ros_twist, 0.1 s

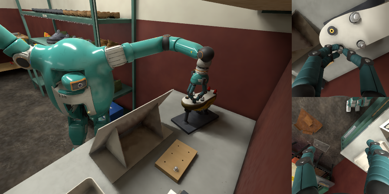R 364 -305 468, 0 0 -100, 0 100 0, 126, tips 0 -75 146, 12 74 147, -12 74 147. L 194 663 201, 1 0 -100, -8 100 0, 6, tips 0 14 145, 12 -10 146, -12 -8 146. Base. Camera 849 334 600, -86 8 -51, 7 100 4

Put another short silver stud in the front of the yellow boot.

right_twist: {linear: {x: 0.000, y: 0.000, z: 0.000}, angular: {x: 0.00, y: 0.00, z: 0.00}}
right_gripper: {position: 0.126}
right_thumb: {thumb_x: 0.000, thumb_y: 0.000, thumb_z: 0.000}
right_index: {index_x: 0.000, index_y: 0.000, index_z: 0.000}
right_middle: {middle_x: 0.000, middle_y: 0.000, middle_z: 0.000}
left_twist: {linear: {x: -0.003, y: -0.004, z: 0.004}, angular: {x: 0.00, y: 0.03, z: -1.97}}
left_gripper: {position: 0.000}
left_thumb: {thumb_x: 0.000, thumb_y: 0.000, thumb_z: 0.000}
left_index: {index_x: 0.000, index_y: 0.000, index_z: 0.000}
left_middle: {middle_x: 0.000, middle_y: 0.000, middle_z: 0.000}
cmd_vel: {linear: {x: 0.000, y: 0.000}, angular: {z: 0.00}}
